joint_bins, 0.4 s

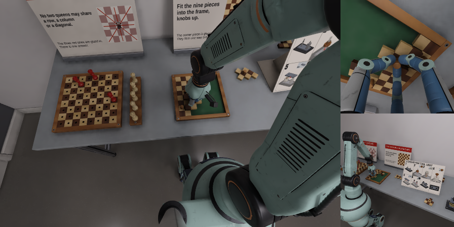R joints -13 10 135 -5 26 -71, 310 76 48, 2 0 -100, 2 100 0, 10, tips 0 -12 146, 10 6 146, -14 7 146. Torso joints 255. Base. Head -5 69. Camera 29 205 627, 36 -3 -93, -9 -100 0

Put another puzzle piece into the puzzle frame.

128 131 128 127 125 129 0 128 128 128 128 128 128 128 128 128 128 128 128 128 128 128
